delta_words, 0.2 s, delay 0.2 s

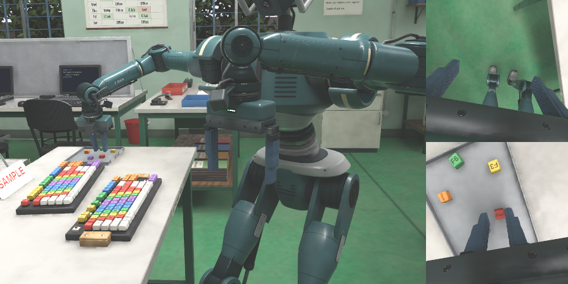R -406 383 1445, 5 97 25, 98 0 -21, 25. L 43 226 692, 0 100 0, -78 0 63, 110. Base. Camera 1224, 0 25 97, 100 2 0

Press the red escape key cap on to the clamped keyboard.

R right 3 down 20 away 2 L right 0 B500500500
